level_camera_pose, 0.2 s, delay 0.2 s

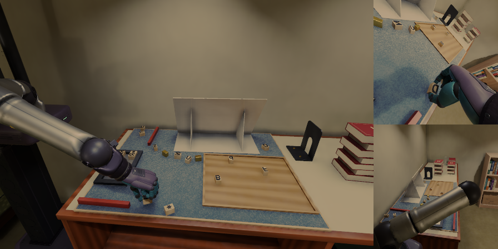R -136 495 462, 0 100 0, 97 0 25, 13, tips 15 27 124, 16 67 125, 6 44 72, -10 41 64, -21 39 58. Base. Camera 544, 0 44 90, 100 1 0
R466624365500600500597500525013t500500500i500500500m500500500r500500500l500500500 B500500500

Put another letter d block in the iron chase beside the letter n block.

R459614370500600500580500560000t501513497i501487497m500500496r500500495l500500497
